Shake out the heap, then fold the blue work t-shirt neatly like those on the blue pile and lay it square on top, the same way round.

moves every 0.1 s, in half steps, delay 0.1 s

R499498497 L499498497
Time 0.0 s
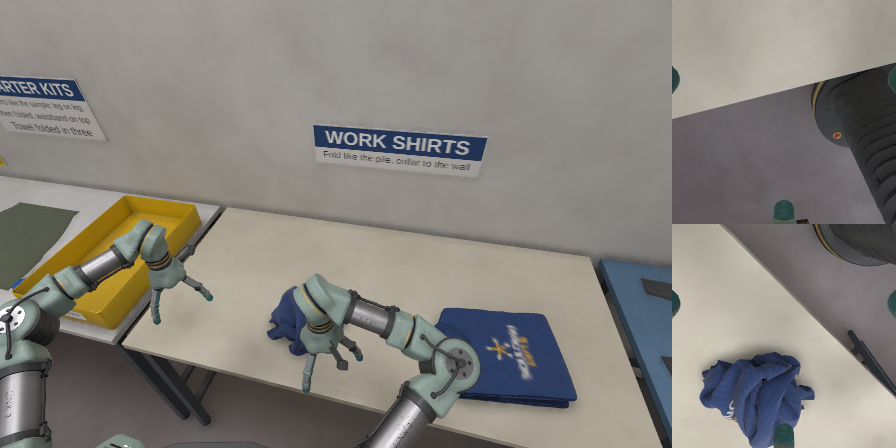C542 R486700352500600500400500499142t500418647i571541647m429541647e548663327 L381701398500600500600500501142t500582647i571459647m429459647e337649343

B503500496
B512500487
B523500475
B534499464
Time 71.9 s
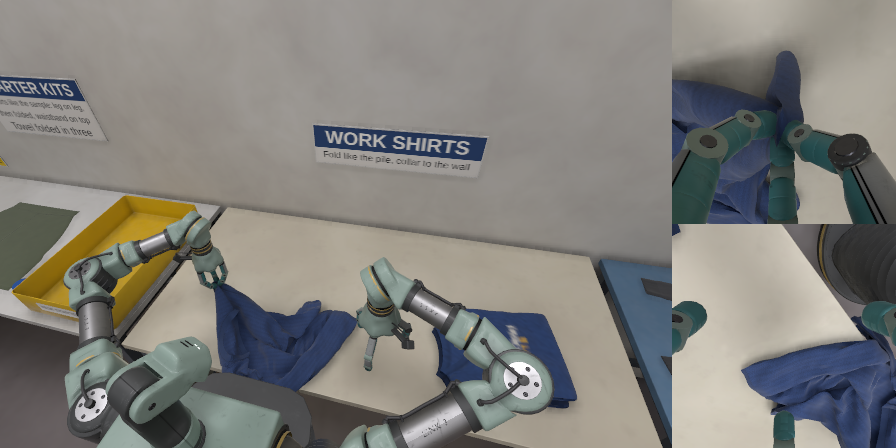C542 R519699360500600500401500490113t500435647i556533646m444532647e570649313 L394719428500600500449500586000t500504647i512494649m494495649e335670391

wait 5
R472506504500496500500t500503500i498499500m502499500 L498498515504500500500
R447514510500492500500t500511500i491494500m509495500 L494498534508500498500
R422520516500488500500t500512500i489493500m511494500 L493500550513500498500
R413522520502486501500i489494500m511494500 L491502558514500499500
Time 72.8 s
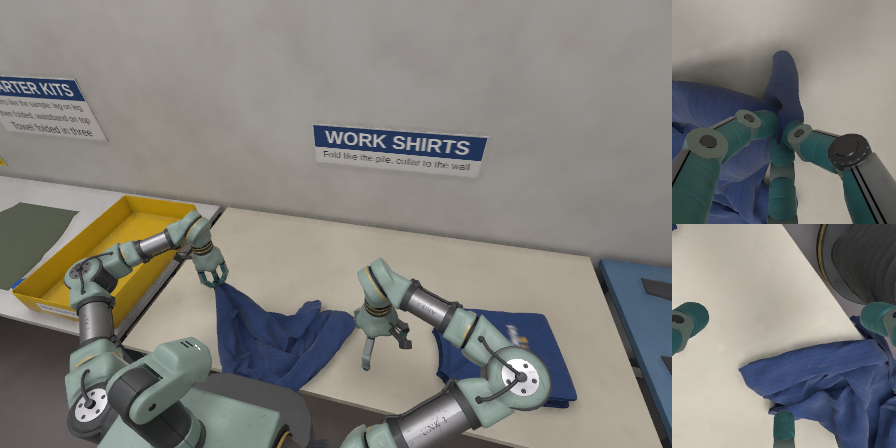C542 R516700361500600499401500488108t500439647i554531646m446531647e569649315 L394719430500600502449499586000t500504647i512494649m494495649e335670391

R410522521502486501500t500505500i489494500m511494500 L491502558514500499500
R411522519502486501500t500503500i489494500m510494500 L491500558514500499500
R412522517500486500500t500504500i490494500m510494500 L492500556515500498500
R412524517500486500500t500506500i490494500m510494500 L492500556517500499500
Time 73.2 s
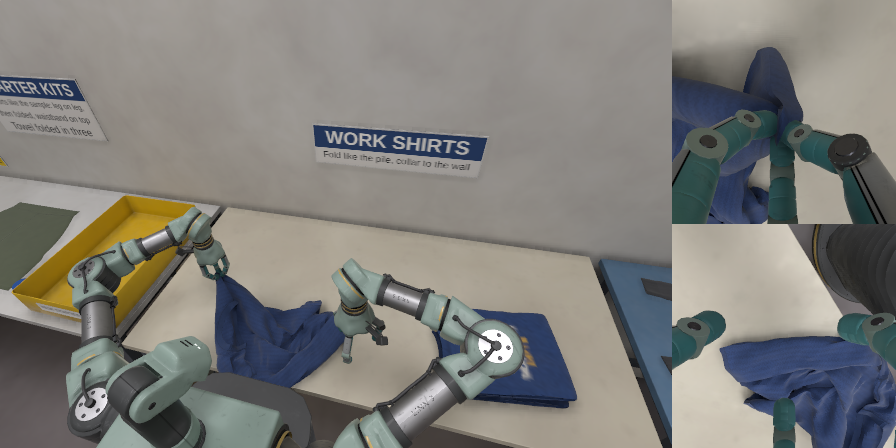C542 R503704365500600500402500481081t500448647i540523646m459524647e563648328 L393720439501600508449493586000t500504647i512494649m494495649e337671392

R411524519500486500500t500511500i492495500m509495500 L492502556517500499500
R413524520502486501500t500512500i496498500m504497500 L493500559516500500500
R413522520501484503500t500512500i497498500m504498500 L493500559516500500500
R413522520501484503500t500503500i494496499m506496499 L494500557514500499500
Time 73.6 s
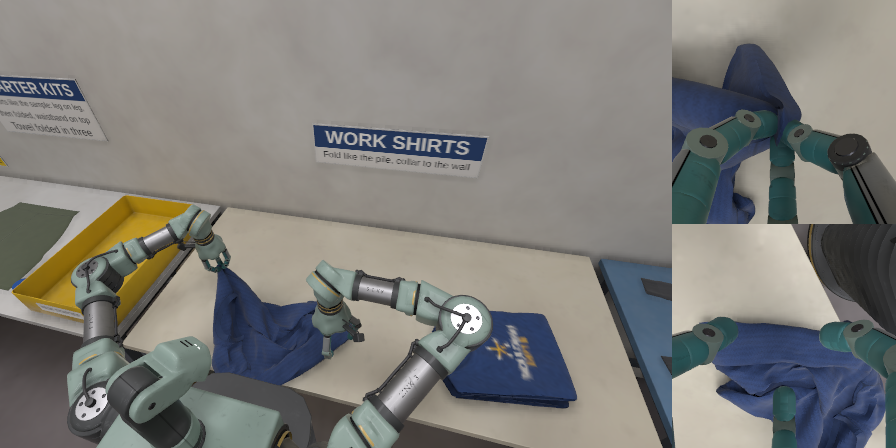C542 R489708368501600500404501474059t500459647i531518646m469518647e554649341 L392721448502599517449486585000t500504647i512494649m494495649e338672392

R411522519499484502500t500511497i482490494m518490494 L494500557515500498500
R411524519500486500500t500503499i497498499m503498499 L494500557515500498500
R412524517500486500500t500512497i491495497m509495497 L494500557517500499500
R413524520502486501500t500498502i509505503m491505503 L494500557516500500500
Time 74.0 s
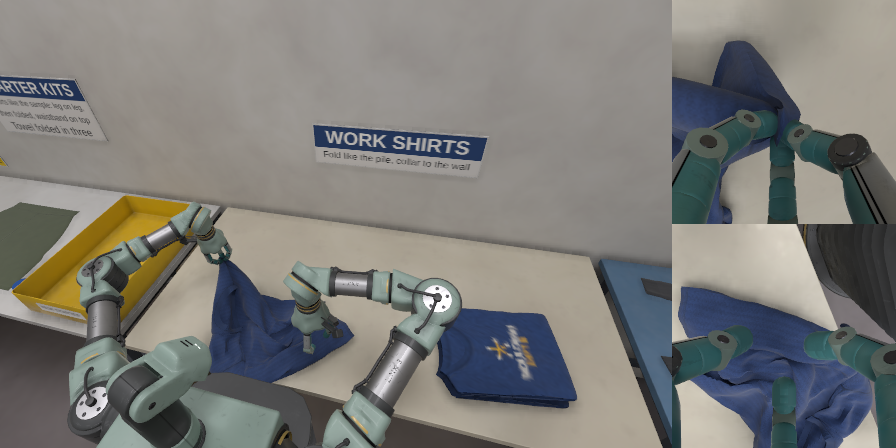C542 R476712371500600499406500466034t500469645i519511643m481511644e543650352 L391721458502597524449481584000t500504647i512494649m494495649e340673394

R414522518502486501500e420508555 L494500557516500500500
R419522519502486501500 L494500552514500499500
R440516510 L496500537
R466508505t500499500 L499498521507498500500
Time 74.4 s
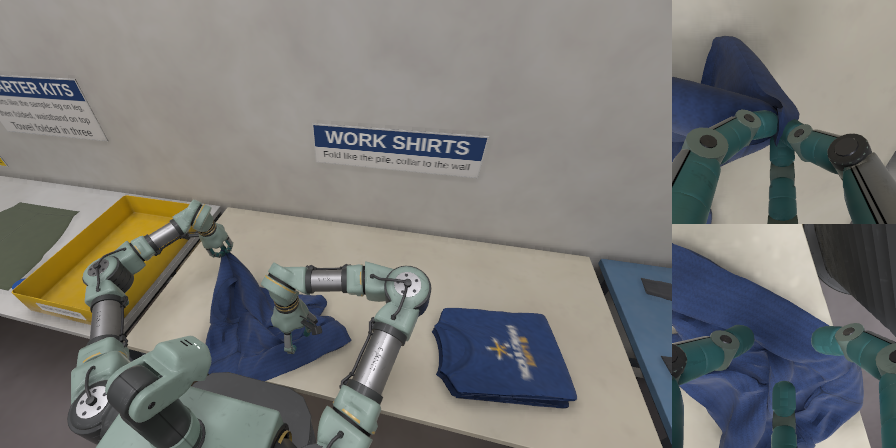C542 R463716375500600500409500459047t500468647i527515646m473516646e531652361 L389722467503595532449474582000t500504647i512494649m494495649e343674395

L500496507
hold
hold
hold
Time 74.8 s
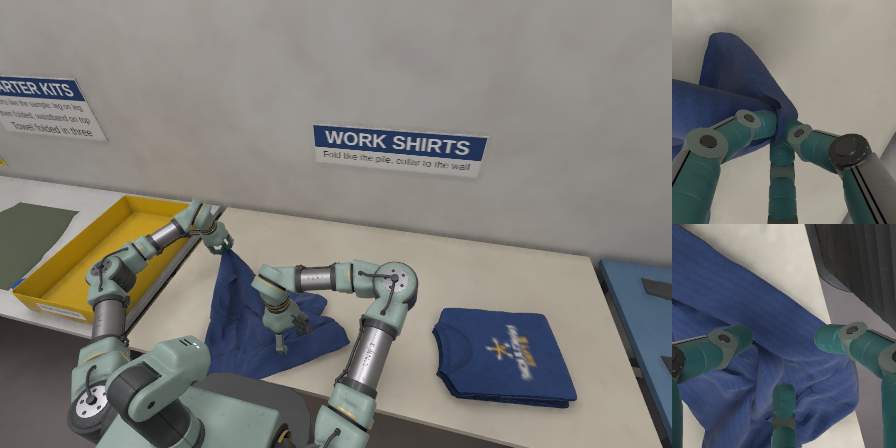C542 R458717376500600500410500457049t500467647i528516646m472516646e527652364 L389722471502594534448472581000t500504647i512494649m494495649e344675395

R499498497
hold
hold
hold
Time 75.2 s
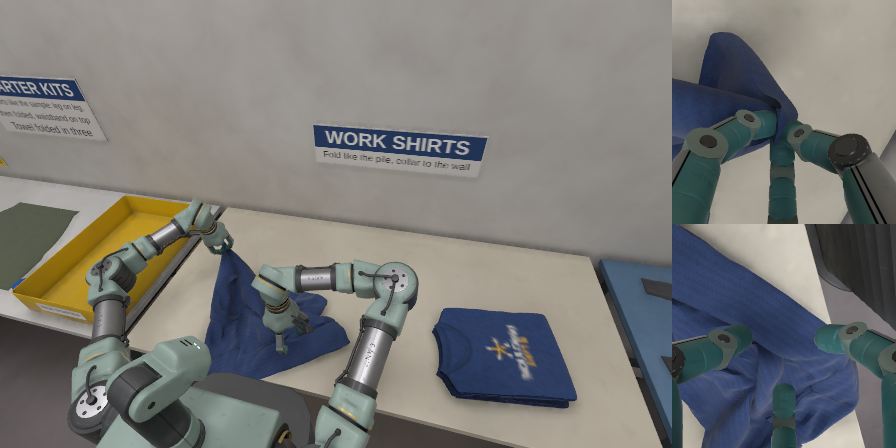C542 R458717376500600500410500457049t500467647i528516646m472516646e527652364 L389722471502594534448472581000t500504647i512494649m494495649e343675395

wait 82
R459514513500502500500t500505500i496498500m504498500
R418532528500506500500
R385548540500508500500t500505500m504498500
R374554543500510500500t500503499i497498499m503498499
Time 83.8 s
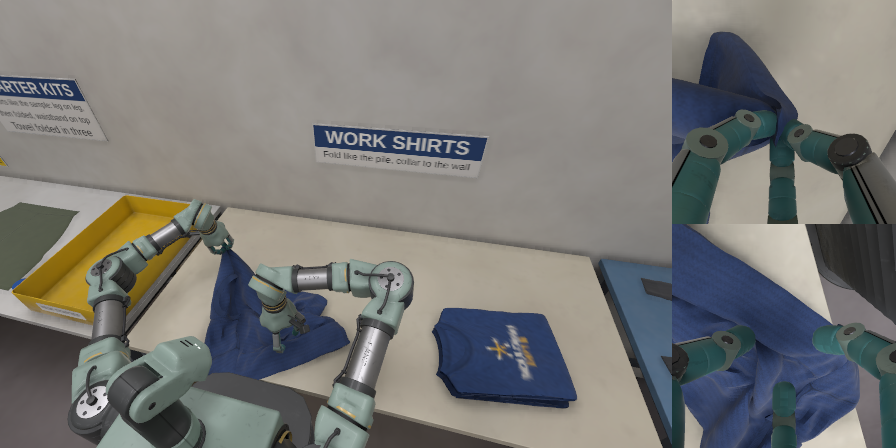C542 R454719377500600500409500457043t500470647i526515646m474515646e522653366 L389722470502594534448472581000t500504647i512494649m494495649e343675395

R379556542500510500500t500508497i490494496m510494496
R386558538502512501500t500503499i498499499m503498499
R395558535502512501500t500506498i494496498m506496498
R401556532502512501500t500496502i504502503m496503503
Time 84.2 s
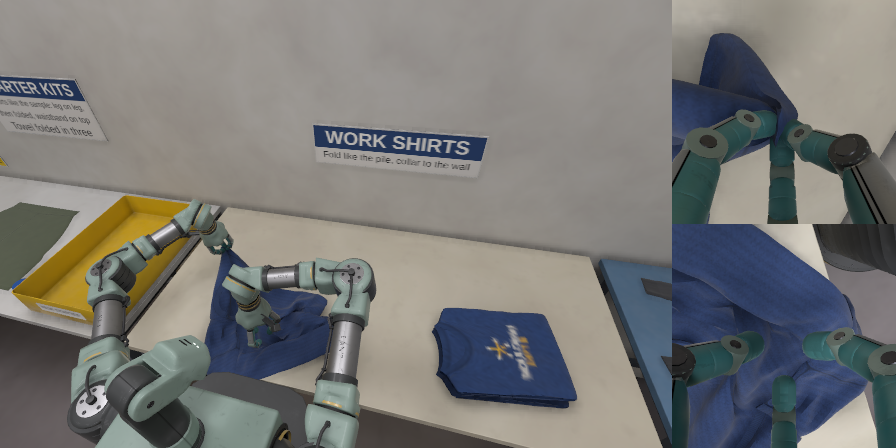C542 R435727385501600499407501462028t500477645i519511644m481511644e503660374 L389722471502594534448472581000t500504647i512494649m494495649e343675395

R410556530502510501500
R416556527502510501500m495503502
R424558525502510501500
R431558521502510501500i501501500
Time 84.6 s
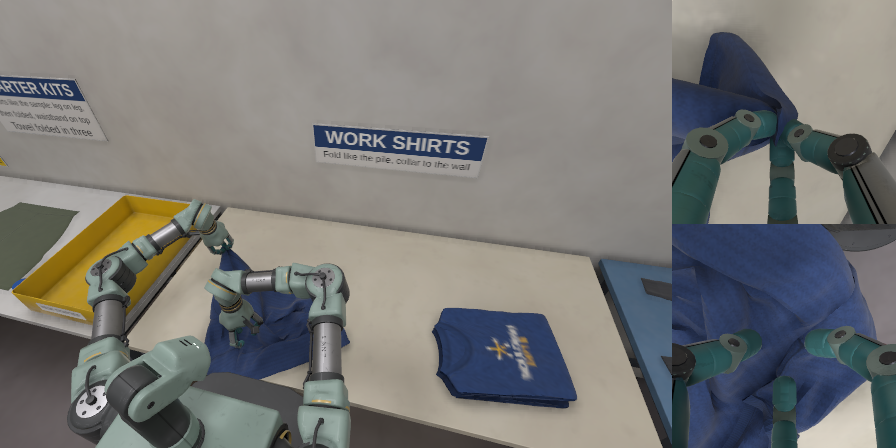C542 R420737390501600499405501468036t500473647i522513647m478513647e488667376 L389722471502594534448472581000t500504647i512494649m494495649e344675396

R438560518502508501500
R443560517
R457558514
R472554509
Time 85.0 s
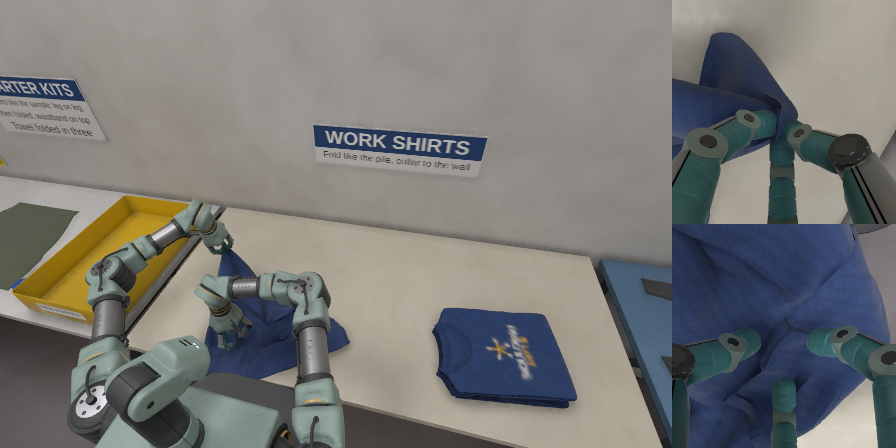C542 R409746393501600500404501473038t500473647i523513647m477514647e476674376 L389722471502594534448472581000t500504647i512494649m494495649e344675396

R486548503
R496542500
R499536497
R502530497
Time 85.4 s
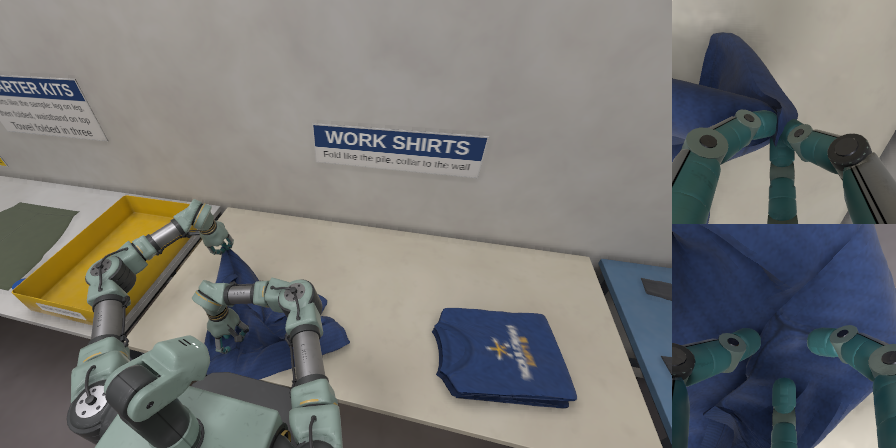C542 R406755395500600500404500473038t500473647i523514647m477514647e472680376 L389722471502594534448472581000t500504647i512494649m494495649e344675396

R502520497
hold
hold
hold
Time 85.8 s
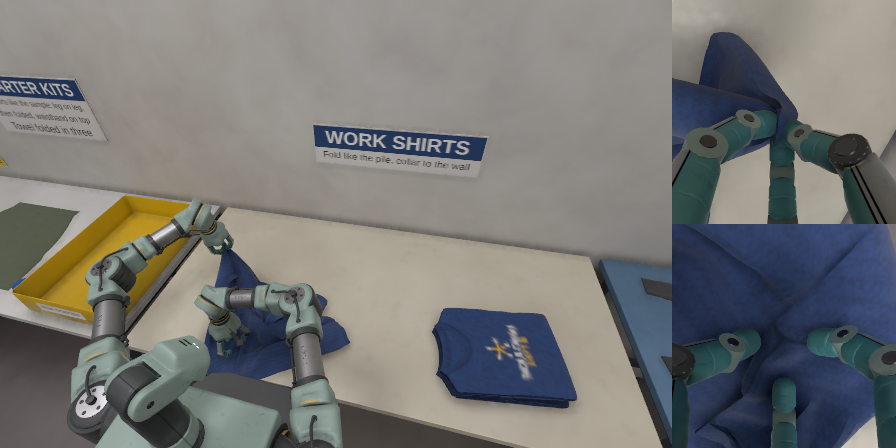C542 R406759395500600500404500473038t500473647i523514647m477514647e471683376 L389722471502594534448472581000t500504647i512494649m494495648e344675396

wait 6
Rt500505500i495497500m504497500
hold
Rt500506500m504497500
Rt500505500i495497500m505498500
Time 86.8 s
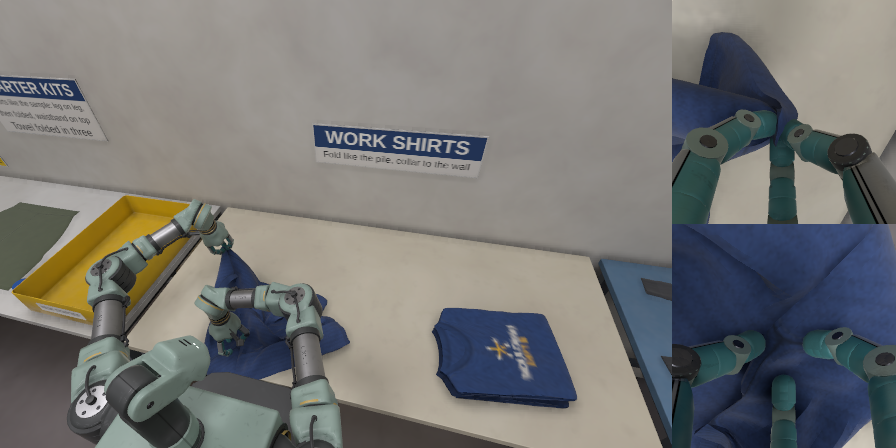C542 R406759395500600500404500473030t500477647i520511647m479512647e472683376 L389722471502594534448472581000t500504647i512494649m494495648e344675396

Rt500505500i495497500m505498500
Rt500505500i495497500m505498500
Rt500505500i495497500m505497500
Rt500505500i495497500m505497500
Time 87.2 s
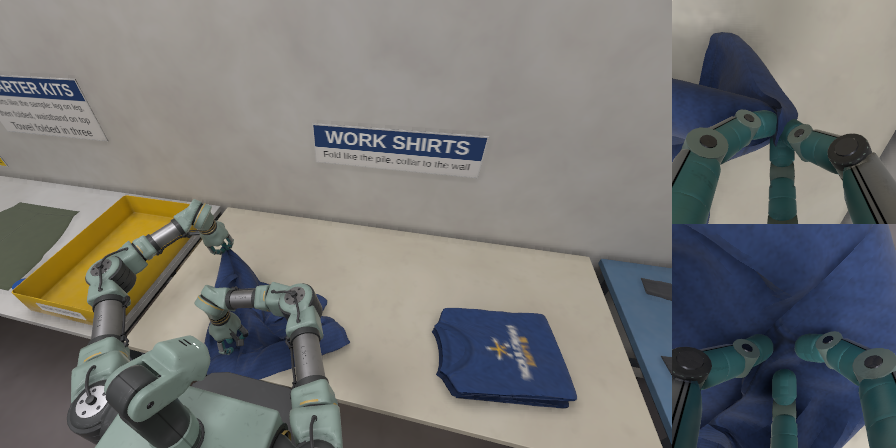C542 R406759395500600500404500473018t500483647i515508647m484509647e472683376 L389722471502594534448472581000t500504647i512494649m494495648e344675396

Rt500505500i495497500m505497500
Rt500505500i495497500m505497500
Rt500505500i495497500m505497500
Rt500505500i494497500m505497500
